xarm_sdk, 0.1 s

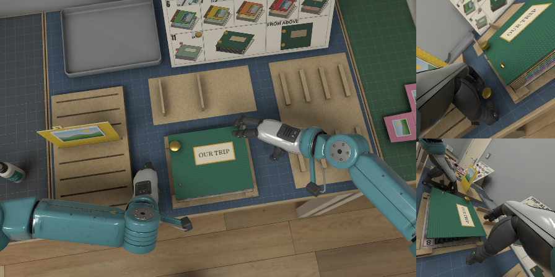R 525 -288 81, 14 32 -94, 61 72 33, 93, tips 15 -7 124, 23 98 127, 6 104 126. L 461 -38 3, 0 0 -100, -100 -5 0, 28, tips 16 -17 107, 16 -77 107, 6 -43 74. Base. Camera 275 -143 979, 29 -4 -95, -14 -99 0
right.set_servo_cartesian([524.6, -287.9, 81.2, 160.6, -5.4, 141.4])
right.set_gripper_position(827)
right.move_thumb(15.4, -7.5, 124.2)
right.move_index(23.2, 98.3, 126.6)
right.move_middle(6.2, 103.6, 125.5)
left.set_servo_cartesian([460.8, -38.0, 2.6, 179.9, 0.0, -87.1])
left.set_gripper_position(244)
left.move_thumb(16.0, -17.5, 106.8)
left.move_index(16.2, -76.7, 107.5)
left.move_middle(6.3, -43.3, 74.1)
base.move(0.0, 0.0, 0.0)

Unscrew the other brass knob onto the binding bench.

right.set_servo_cartesian([524.7, -287.7, 81.5, 160.6, -5.4, 141.4])
right.set_gripper_position(647)
right.move_thumb(15.4, 5.3, 124.7)
right.move_index(23.8, 92.6, 125.4)
right.move_middle(6.2, 92.3, 125.5)
left.set_servo_cartesian([460.5, -36.5, 24.4, 179.9, 0.0, -87.3])
left.set_gripper_position(241)
left.move_thumb(15.6, -16.9, 106.7)
left.move_index(16.3, -76.6, 107.6)
left.move_middle(6.3, -43.3, 74.2)
